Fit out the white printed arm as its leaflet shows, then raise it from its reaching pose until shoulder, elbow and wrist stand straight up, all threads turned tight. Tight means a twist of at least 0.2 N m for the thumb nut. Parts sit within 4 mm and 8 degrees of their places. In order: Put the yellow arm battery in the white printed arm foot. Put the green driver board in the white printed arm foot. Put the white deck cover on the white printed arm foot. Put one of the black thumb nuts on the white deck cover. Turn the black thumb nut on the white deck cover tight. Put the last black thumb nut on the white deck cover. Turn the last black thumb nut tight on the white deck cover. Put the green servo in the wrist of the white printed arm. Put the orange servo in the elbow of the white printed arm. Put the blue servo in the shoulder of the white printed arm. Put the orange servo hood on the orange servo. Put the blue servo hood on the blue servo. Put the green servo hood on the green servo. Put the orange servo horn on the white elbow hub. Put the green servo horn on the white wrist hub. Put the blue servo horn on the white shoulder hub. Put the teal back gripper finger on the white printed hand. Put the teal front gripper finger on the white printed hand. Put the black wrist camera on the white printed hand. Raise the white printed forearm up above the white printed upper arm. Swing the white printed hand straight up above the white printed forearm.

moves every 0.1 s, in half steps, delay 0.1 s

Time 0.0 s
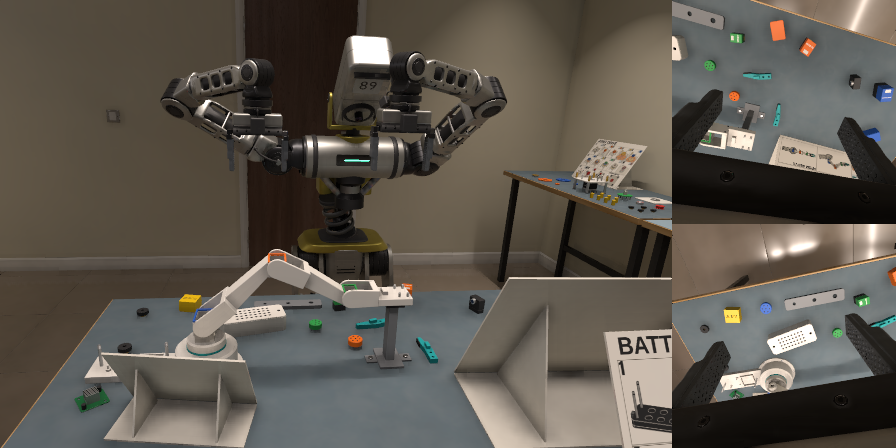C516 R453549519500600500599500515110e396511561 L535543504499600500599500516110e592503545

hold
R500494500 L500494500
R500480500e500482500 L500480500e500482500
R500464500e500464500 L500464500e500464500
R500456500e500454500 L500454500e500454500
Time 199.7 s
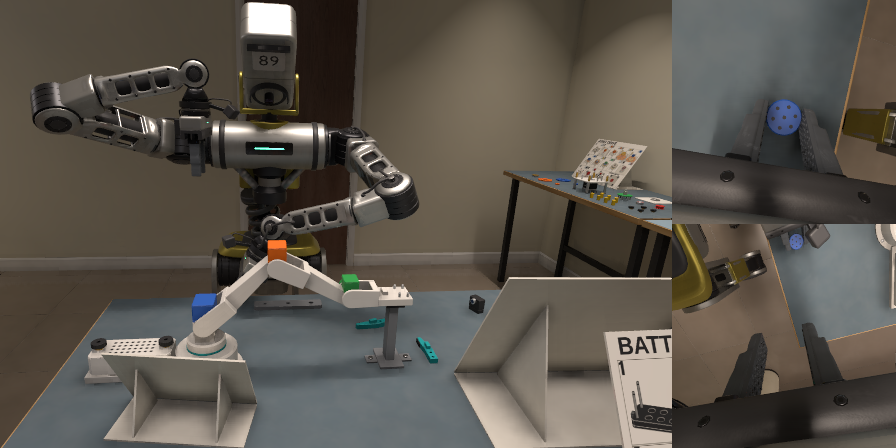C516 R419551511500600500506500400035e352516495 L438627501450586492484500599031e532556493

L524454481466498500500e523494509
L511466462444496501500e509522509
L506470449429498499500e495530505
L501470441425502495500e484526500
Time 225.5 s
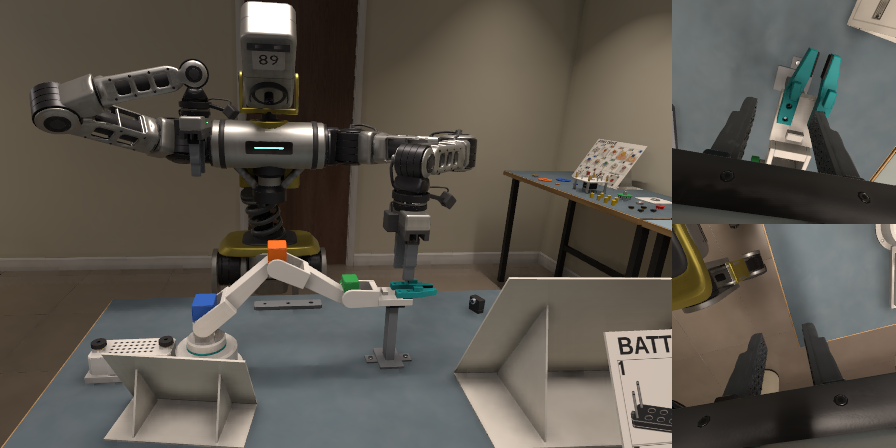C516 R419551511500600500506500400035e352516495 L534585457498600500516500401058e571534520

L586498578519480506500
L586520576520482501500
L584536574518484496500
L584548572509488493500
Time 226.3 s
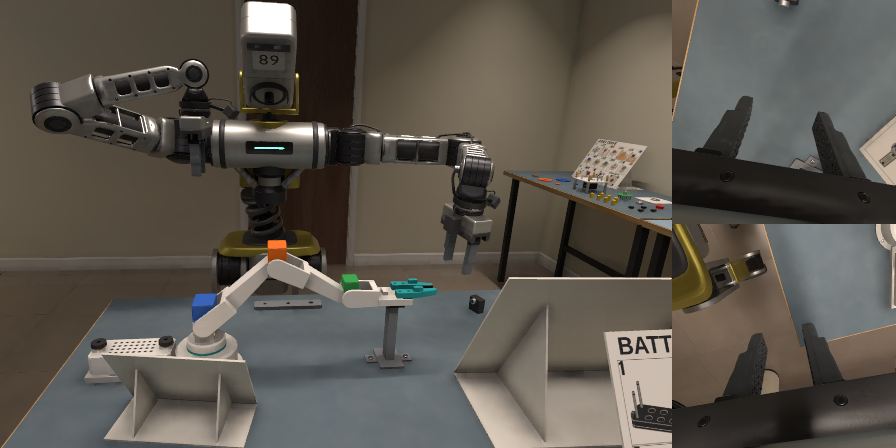C516 R419551511500600500506500400035e352516495 L570595488497599510538511408058e584538554

L572560563489492495500
L564556557489494495500
L550550544491496495500
L529542525
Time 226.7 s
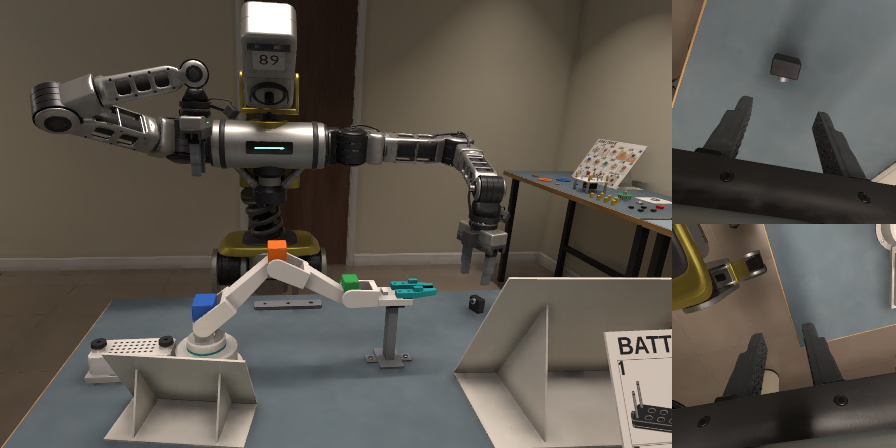C516 R419551511500600500506500400035e352516495 L585608502499600503543503410058e584539571

L511536509
L502522500
hold
hold
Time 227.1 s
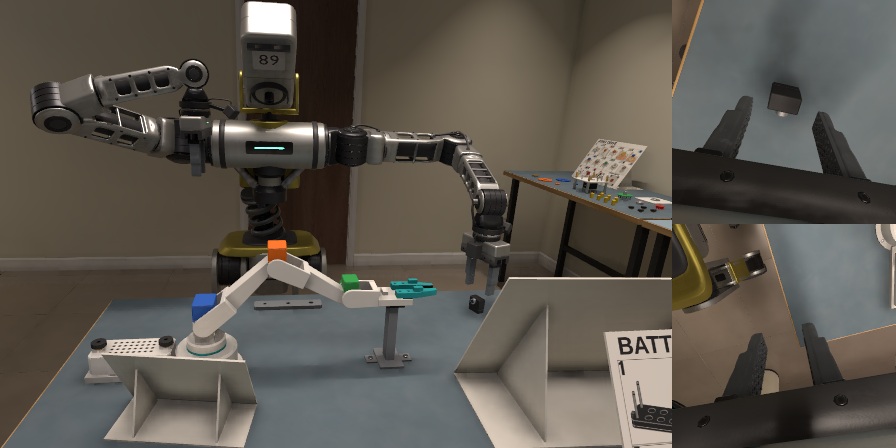C516 R419551511500600500506500400035e352516495 L589615505501600501544501410058e583538573

hold
L498526498498500500500
L498552498
L498556500
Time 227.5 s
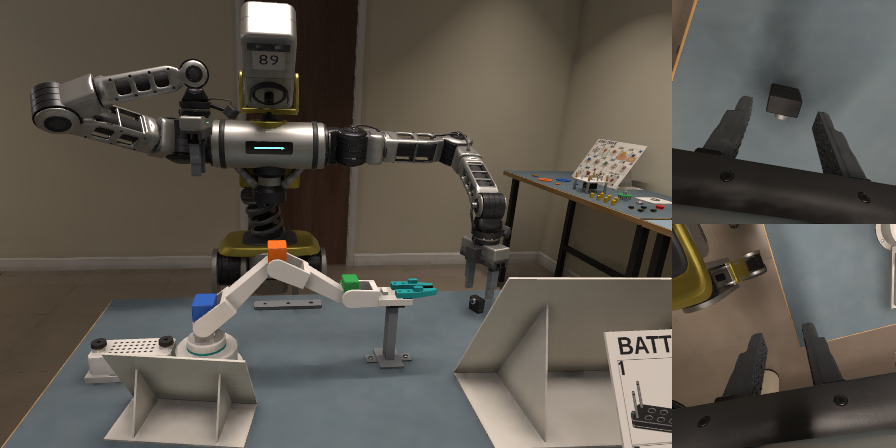C516 R419551511500600500506500400035e352516495 L589619505501600500544500410058e583539573

L498544500
L500524500
L500510500
hold
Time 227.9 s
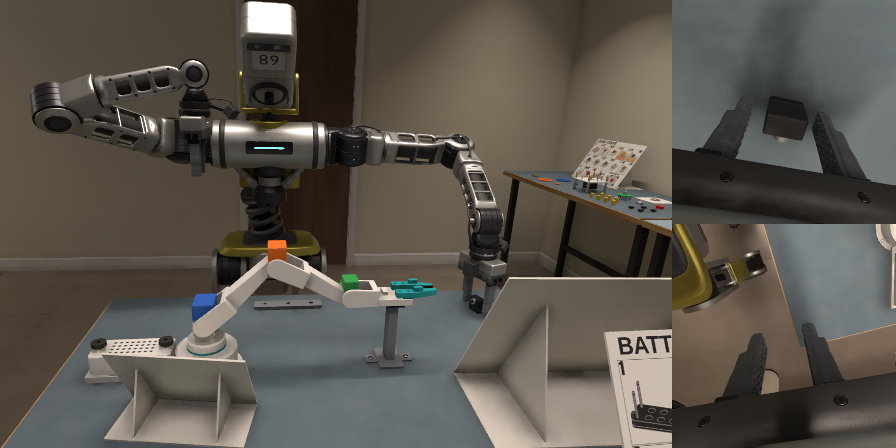C516 R419551511500600500506500400035e352516495 L589627505501600500544500410058e584540569

hold
L500498500500500500460
L500498500500500500460
L500500500500500500460
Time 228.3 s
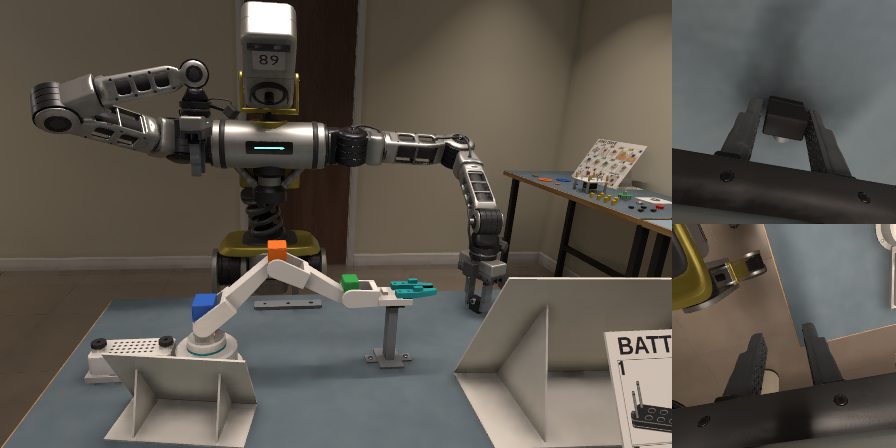C516 R419551511500600500506500400035e352516495 L589627505501600500544500410034e584540569

hold
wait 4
L498470496500504500500
L491438489500514502500
L472424469502544502500
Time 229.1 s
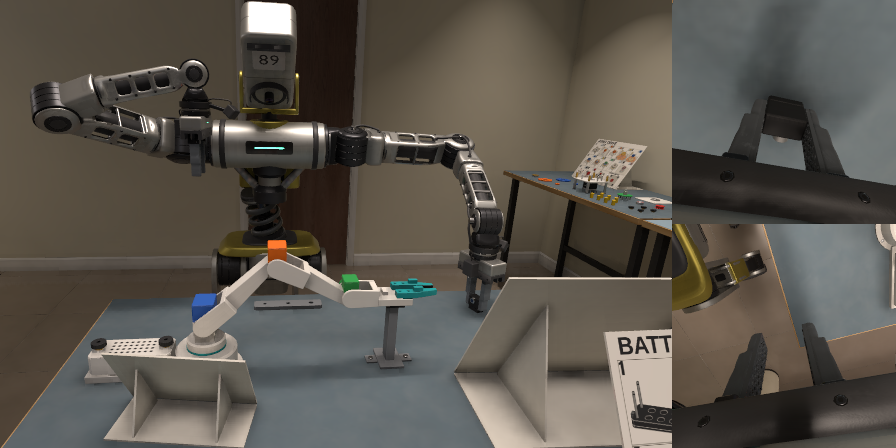C516 R420551511500600500506500400035e352516495 L588625504501600500543500410034e584539570

L453424447506576501500
L439426433508592501500
L435428432506594501500e503498431
Re500496502 L432430436504594501500e499490428
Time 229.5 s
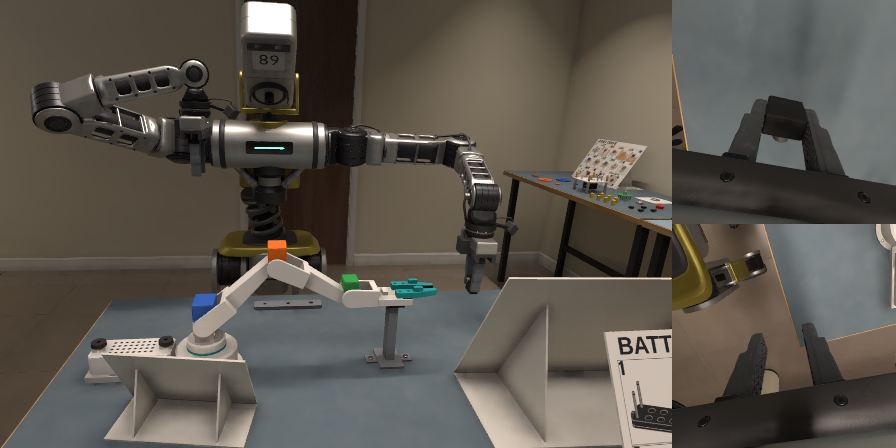C516 R419551511500600500506500400035e352516495 L579608494500600504496504400034e584540564

L430430436504596503500e492488422
L425434433504596501500e488486417
L421438431502594502500e483482415
L419440436502594502500e475478412
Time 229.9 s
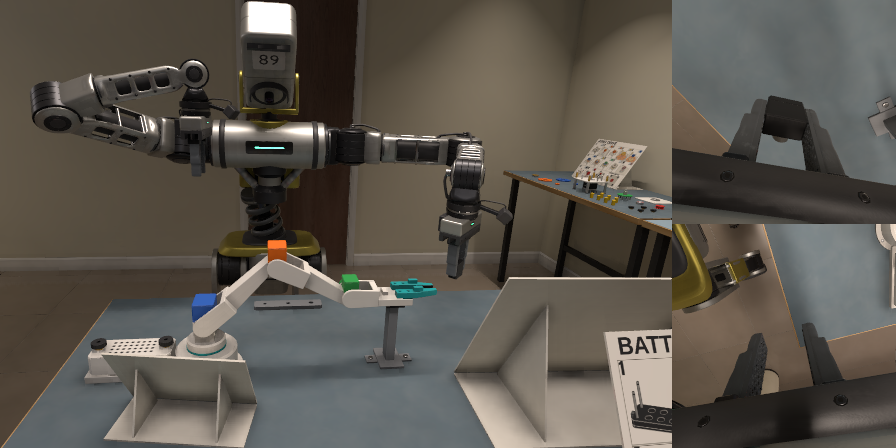C516 R419551511500600500506500400035e352516495 L563593481503600506431506428034e583537547

L418444440502594502500
L418452444502594500500
L423462445500596500500
L429474448500596502500
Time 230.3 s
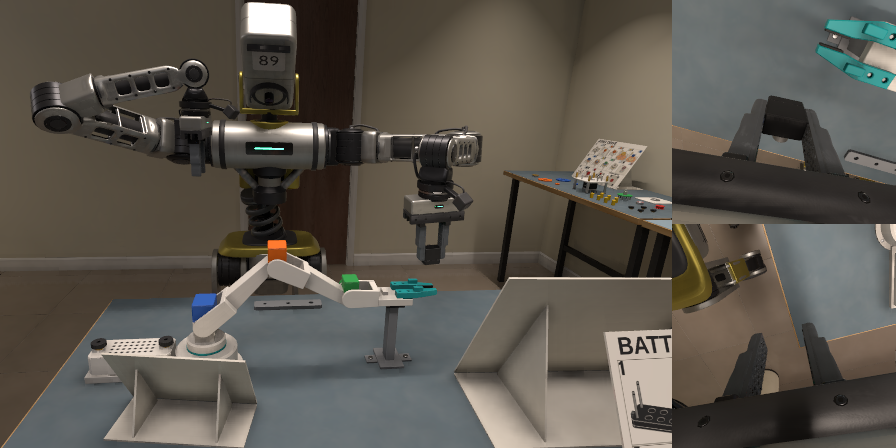C516 R419551511500600500506500400035e352516495 L545581468506600505401507490034e576533529

L438484453502594504500
L446494458503594506500
L453502460501594506500e471498461
L459510463499594508500e476502469
